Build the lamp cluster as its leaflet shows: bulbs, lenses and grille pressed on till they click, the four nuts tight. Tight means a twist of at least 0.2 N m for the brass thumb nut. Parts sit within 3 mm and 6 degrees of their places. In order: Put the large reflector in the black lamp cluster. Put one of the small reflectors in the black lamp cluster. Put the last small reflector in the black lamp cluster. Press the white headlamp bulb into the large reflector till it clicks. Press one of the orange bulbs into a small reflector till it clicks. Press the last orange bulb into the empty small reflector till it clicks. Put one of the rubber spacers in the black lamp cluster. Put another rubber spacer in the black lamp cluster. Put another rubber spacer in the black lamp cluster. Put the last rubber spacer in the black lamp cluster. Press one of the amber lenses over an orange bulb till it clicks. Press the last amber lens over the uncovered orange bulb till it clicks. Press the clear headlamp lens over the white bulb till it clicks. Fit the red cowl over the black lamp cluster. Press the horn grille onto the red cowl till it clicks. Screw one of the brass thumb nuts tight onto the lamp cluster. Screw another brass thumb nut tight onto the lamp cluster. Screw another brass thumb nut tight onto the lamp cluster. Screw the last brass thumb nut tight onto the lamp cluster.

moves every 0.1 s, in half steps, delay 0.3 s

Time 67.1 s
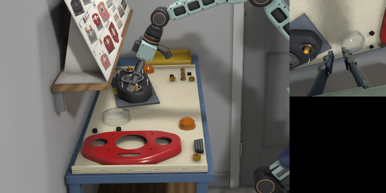C523 R480668667456590503494500400027e595584655

R486516405500500519500
R489522419501500516500
R489526436501498515500
R486536467
R485540493
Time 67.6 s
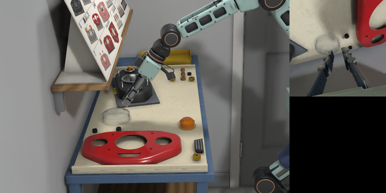C523 R476672640441581503494499400027e599585642

R490526501501500502500
R496508501
hold
hold
R494516500
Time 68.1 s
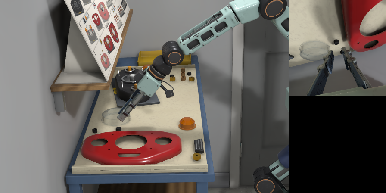C523 R473680632435576503495500400027e597590635

R487532500
R485542501
R487538500
R490530501
R492522501
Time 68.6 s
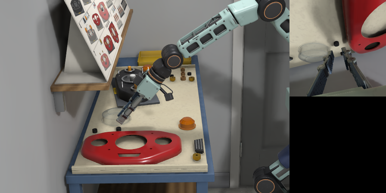C523 R472682632435576504495500400027e595592634

R496510499
hold
hold
R500500500499500498481
hold
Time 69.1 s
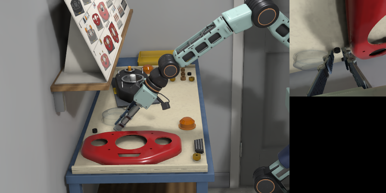C523 R469691632435576504495500400027e591596634

hold
hold
hold
hold
R503494501
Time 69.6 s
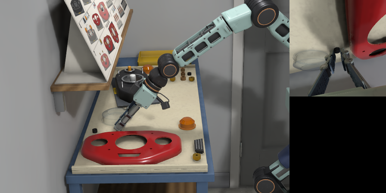C523 R469691632436576503495500400017e591596634

R506484500
R506482500
R504488499
hold
hold
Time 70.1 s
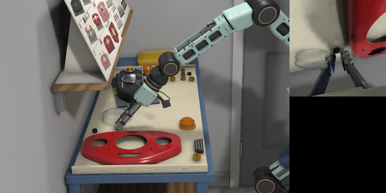C523 R470689632436576503495500400016e591595634

hold
R507478514
R515454531e525470517
R527448559
R532460582500500500500
R534478598
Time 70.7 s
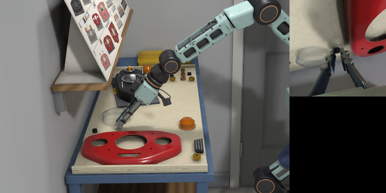C523 R470686633436576503495500400016e593593635

R529492604
R510502602
R489502603
R469498601
R455494598
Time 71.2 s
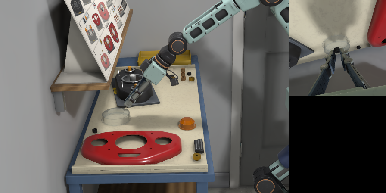C523 R479677655435576503495500400016e600582650

R446490595
R445488593
R454482598
R467480600
R486480602
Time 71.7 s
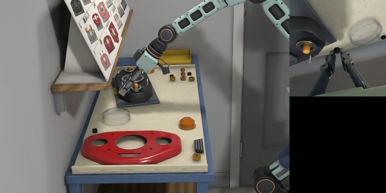C523 R470676682436577504495500400016e593585668

R505480606
R519480604
R523480604
R511484600
R496490592
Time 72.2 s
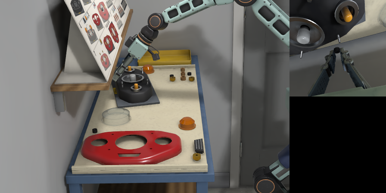C523 R463671709436576504495500400016e588590684

R489506567
R490518537
R492514513
R498504505
hold
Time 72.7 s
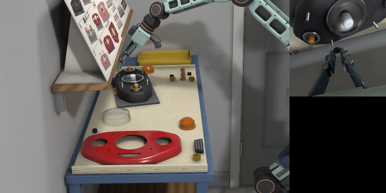C523 R465668734436577503495500400016e588595698

hold
R499508498
R499516498
R500524500
R501528502
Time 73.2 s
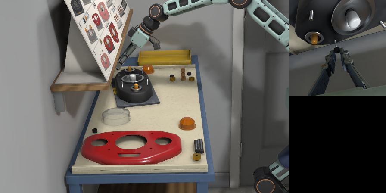C523 R464670736435576504495501400016e587597699

R498534501
R500524500e490508495
R499516498e492506494
Re497502499
R498502501499500498500
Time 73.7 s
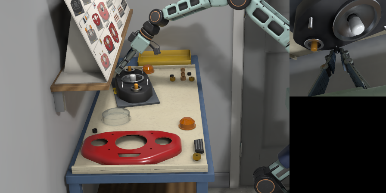C523 R464676736435576504495501400016e586598700

hold
hold
R498502501500500500514
R498502501500500500510
hold
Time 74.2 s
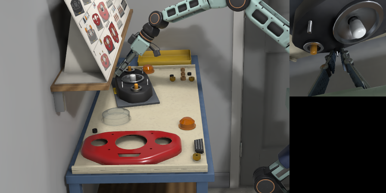C523 R464678736436577504495500400016e585599699

hold
hold
hold
R508478499
R519458500500502500505
R534452505500512500500
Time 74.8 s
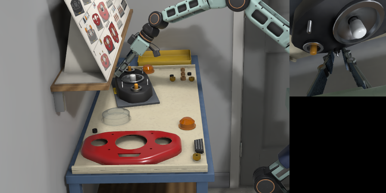C523 R464678736436577504495500400026e585599699

R546464510499524498512
R570476514499536496500
R591484519501548496505
R601496524501552496500
R606504525498554494500
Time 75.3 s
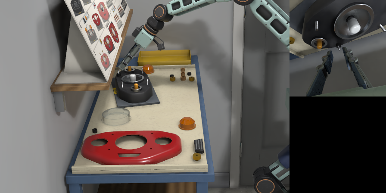C523 R471670737437577509486500401037e591591695

R605508527498554494500
R604510526498554494500
R604512526498554494500
R603514528498554494500
R588520527499548496500
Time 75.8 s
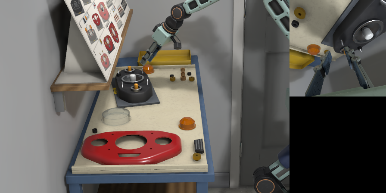C523 R495669743447579532447499415042e601580675

R570530525499540496500
R536540519499526496500
R509544514
R496528508
R499510504
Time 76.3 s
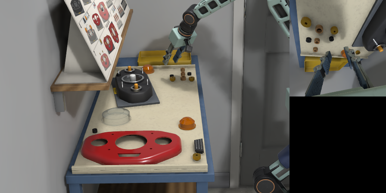C523 R522674750470581550413498451042e601579662

hold
hold
R497516503
R494534508
R493542511
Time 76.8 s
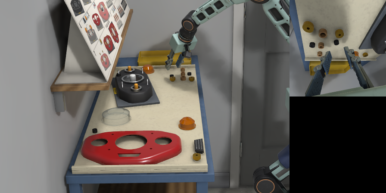C523 R523680752473582551411499455042e597582662

R494540513
R494530508
R498520505
R499510503
hold
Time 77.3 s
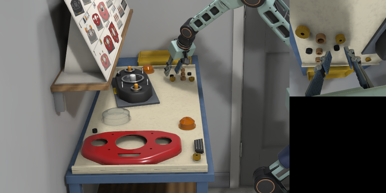C523 R522689755474582551411500455042e592586664

hold
R501500497500500500466
hold
R500500500
hold
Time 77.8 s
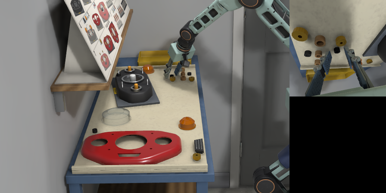C523 R522691755473582551411499455042e590587665

hold
hold
hold
hold
R500498500
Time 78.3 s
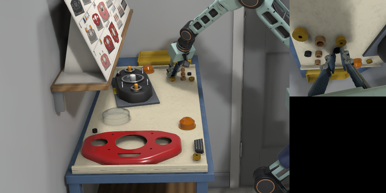C523 R522691755473582551411499455016e590587665

R501488497
R502480495
R502484495
hold
R500500500
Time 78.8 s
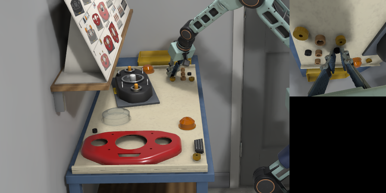C523 R522689755473582551411499455016e591587665

hold
R497496499
R487480492500492500500
R471464484500482500500
R450458477500474500500
R431460471500468500500
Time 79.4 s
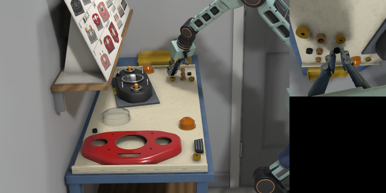C523 R522688754473582551411499455016e592586664

R427468455498464501500
R433472441498464501500
R442476431501464502500
R446480423501464502500
R447478425500464500500
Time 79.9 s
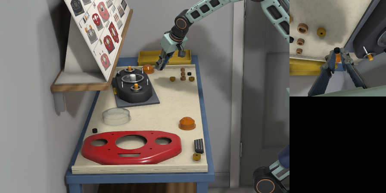C523 R508678746462582543425500434016e597582669

R444476428498464501500
R437472435498466501500
R431470441498466501500
R430476444500464500500
R429480442501464502500
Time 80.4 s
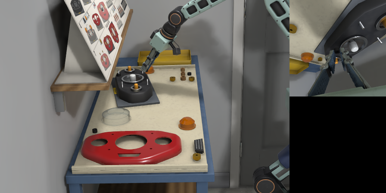C523 R492671727450582529451500413016e600580672

R440494436499466503500
R454508433498468501500
R470520449498476501500
R485528469501484502500
R496520489
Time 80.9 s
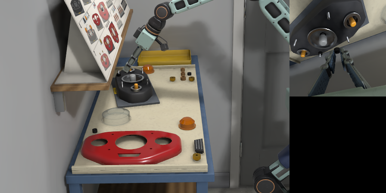C523 R474666710443582511482501402016e594585677

R501508497
hold
hold
R498508501
R498516501
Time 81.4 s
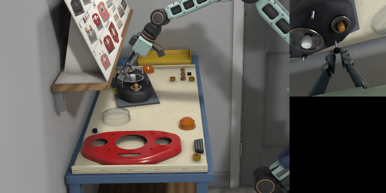C523 R470670703442581504495501400016e591587679

R498524501
R500526500
R500528500
R500526500
R500516500
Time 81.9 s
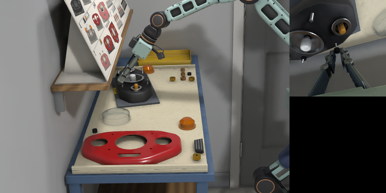C523 R470673703442581504494501400016e590588680

R500504500
hold
hold
R500500500499500498514
R500500500499500498510
hold
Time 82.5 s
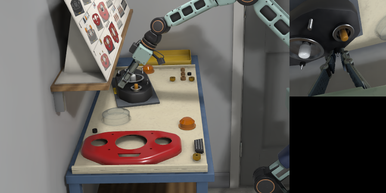C523 R470678703442581504494501400016e589589680

R500500500
hold
hold
R506480500
R512460498500500500504e519480487
R513452487501500502500
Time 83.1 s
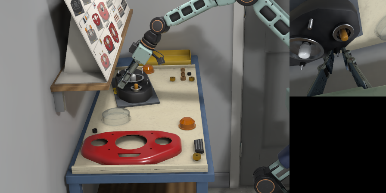C523 R469678703442582504494500400026e589589680

R505462471501500502507
R493474443
R484484417499500503505
R476500407
R474512407501500504500
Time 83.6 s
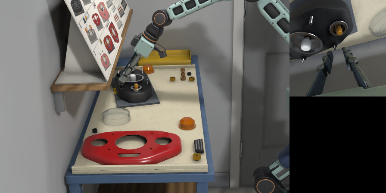C523 R472670700441581504494501400035e593585677

R472518406501500504500
R472518402
R475518403499500503500
R479514402499500504504
R488508403
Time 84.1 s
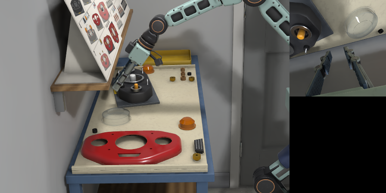C523 R466670676439579504494500400040e590587664

R490504398501500504500
R485502401499500504497
R476504405499500504500
R469510422
R467516442501500504500
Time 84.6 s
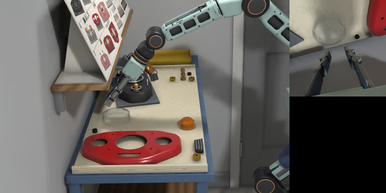C523 R461673651438578503494500400044e588592649

R473528469
R480536490
R488526502
R496508501
hold
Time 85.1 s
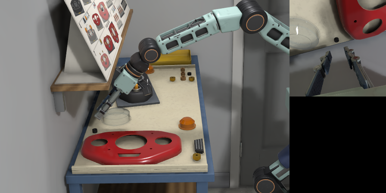C523 R453677630436576504494500400041e582603638

hold
R494516502
R488532502
R484542501
R483538500
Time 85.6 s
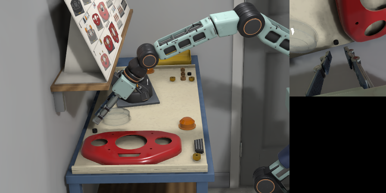C523 R452680630435576504494500400041e581605638

R489530499
R494522500
hold
R498504501
hold
